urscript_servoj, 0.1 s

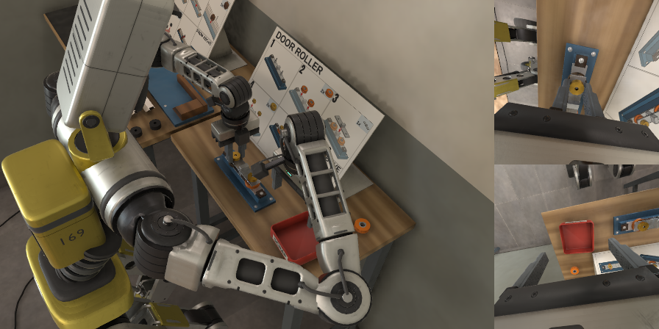R joints 75 51 -53 124 -84 116 -109, 347 -205 182, 0 0 -100, 0 100 0, 110. L joints 79 29 -84 111 82 -94 -13, 378 68 63, 0 -1 -100, 100 -8 0, 25. Torso joints 329. Base. Camera -83 -646 970, 38 55 -74, 83 -56 1
servoj([1.3088, 0.8905, -0.9311, 2.1655, -1.4620, 2.0209, -1.8949]) # right
rq_move(0) # right
servoj([1.3787, 0.5093, -1.4612, 1.9382, 1.4250, -1.6400, -0.2318]) # left
rq_move(198) # left
set_torso([0.329])
set_base([0.000, 0.000, 0.0000])

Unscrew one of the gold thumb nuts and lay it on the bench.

servoj([1.3617, 0.5035, -1.4429, 1.9405, 1.4079, -1.6615, 0.1119]) # left
rq_move(206) # left
